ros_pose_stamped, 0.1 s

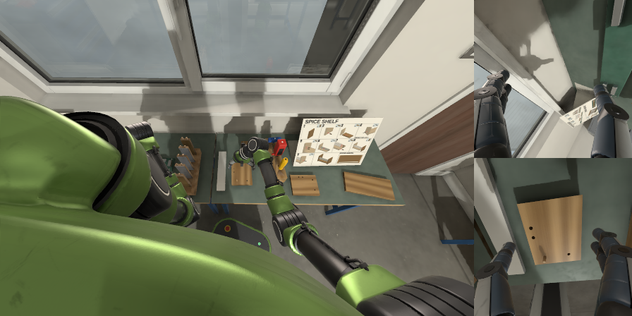R 452 155 74, 1 -1 -100, 39 -92 1, 121, tips 0 -70 147, 12 68 147, -12 68 147. L 330 659 237, 48 63 -61, -84 13 -53, 126, tips 0 75 145, 12 -74 147, -12 -74 147. Base. Camera 93 28 893, 43 19 -88, 40 -92 0
right_pose: {position: {x: 0.4516, y: 0.1550, z: 0.0736}, orientation: {x: 0.980, y: 0.197, z: 0.003, w: 0.005}}
right_gripper: {position: 0.1214}
right_thumb: {thumb_x: 0.0000, thumb_y: -0.0702, thumb_z: 0.1465}
right_index: {index_x: 0.0115, index_y: 0.0682, index_z: 0.1472}
right_middle: {middle_x: -0.0115, middle_y: 0.0684, middle_z: 0.1473}
left_pose: {position: {x: 0.3298, y: 0.6594, z: 0.2375}, orientation: {x: -0.657, y: 0.611, z: 0.040, w: 0.440}}
left_gripper: {position: 0.1261}
left_thumb: {thumb_x: 0.0000, thumb_y: 0.0752, thumb_z: 0.1454}
left_index: {index_x: 0.0115, index_y: -0.0740, index_z: 0.1465}
left_middle: {middle_x: -0.0115, middle_y: -0.0740, middle_z: 0.1466}
base: {forward: 0.0000, left: 0.0000, turn_left: 0.000}

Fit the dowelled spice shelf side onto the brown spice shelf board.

right_pose: {position: {x: 0.4559, y: 0.1553, z: 0.0509}, orientation: {x: 0.977, y: 0.212, z: 0.001, w: 0.001}}
right_gripper: {position: 0.1261}
right_thumb: {thumb_x: 0.0000, thumb_y: -0.0753, thumb_z: 0.1457}
right_index: {index_x: 0.0115, index_y: 0.0736, index_z: 0.1464}
right_middle: {middle_x: -0.0115, middle_y: 0.0736, middle_z: 0.1465}
left_pose: {position: {x: 0.3291, y: 0.6593, z: 0.2377}, orientation: {x: -0.657, y: 0.611, z: 0.040, w: 0.441}}
left_index: {index_x: 0.0115, index_y: -0.0741, index_z: 0.1465}
left_middle: {middle_x: -0.0115, middle_y: -0.0741, middle_z: 0.1465}
